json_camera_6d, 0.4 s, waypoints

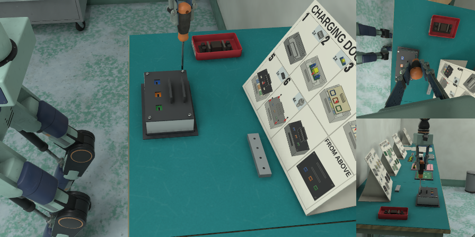R 10 -259 845, 0 68 74, 87 -37 34, 31. Base. Camera 687, 0 -68 -74
{"arm": {"position": [0.010, -0.259, 0.845], "rotation": [-0.501, -0.636, 0.587, 0.866, -0.370, 0.338], "gripper": 0.031}, "base": [0.000, 0.000, 0.000]}

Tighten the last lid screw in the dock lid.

{"arm": {"position": [0.009, -0.252, 0.852], "rotation": [-0.862, -0.368, 0.347, 0.506, -0.635, 0.584], "gripper": 0.000}, "base": [0.000, 0.000, 0.000]}
